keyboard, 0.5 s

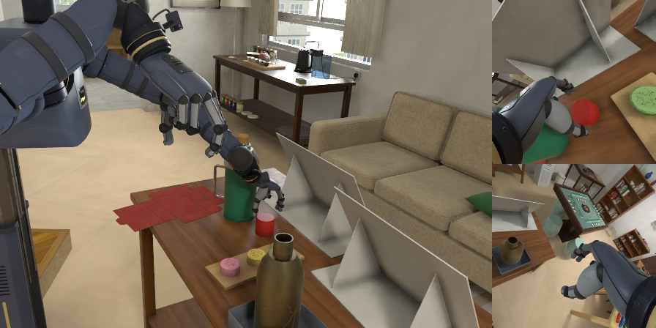R -76 228 637, 0 100 0, 90 0 -44, 65, tips 15 7 124, 24 86 126, 6 86 126, -10 40 66, -22 39 60. L 99 665 1238, 0 100 0, -82 0 -57, 82, tips 15 2 124, 24 -95 125, 6 -95 125, -10 -40 66, -21 -39 60. Camera 749, 2 38 93, 100 -5 0

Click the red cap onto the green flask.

R> x1 L> a3 f40 w1 x23 thumb 0 -12 0 index 0 12 0 middle 0 12 0
